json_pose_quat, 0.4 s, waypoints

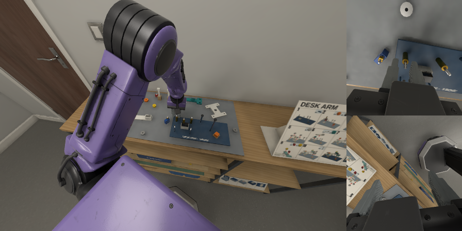R 391 -336 301, 0 0 -100, -99 10 0, 94. L 479 263 84, 0 0 -100, 40 -91 0, 25. Base. Head 34 52. Camera 113 42 614, 52 35 -78, 56 -83 0
{"right": {"position": [0.391, -0.336, 0.301], "rotation": [0.001, 0.669, -0.743, 0.000], "gripper": 0.094}, "left": {"position": [0.479, 0.263, 0.084], "rotation": [0.000, -0.978, -0.207, -0.002], "gripper": 0.025}, "base": [0.000, 0.000, 0.000], "head": [0.589, 0.901]}

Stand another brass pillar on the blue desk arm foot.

{"right": {"position": [0.391, -0.335, 0.301]}, "left": {"position": [0.420, 0.329, 0.113], "rotation": [0.000, -0.978, -0.207, 0.000], "gripper": 0.030}}
